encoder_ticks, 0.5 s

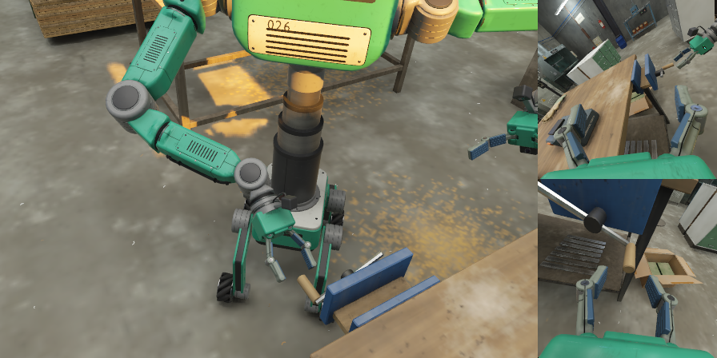R joints 60 18 91 92 1 38 69, 596 65 751, 71 57 -42, 63 -77 1, 60. L joints 66 107 97 132 26 -8 35, 434 422 972, 82 -53 -21, -57 -74 -35, 116. Torso joints 230. Camera 1121 78 1463, -74 -11 -67, -18 98 4
2727,2257,3085,3089,2061,2482,2834,60,2800,3269,3155,3549,2349,1958,2450,116,230

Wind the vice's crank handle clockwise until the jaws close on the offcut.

2716,2339,3083,3230,2048,2540,2841,60,2799,3268,3155,3548,2349,1958,2450,116,230
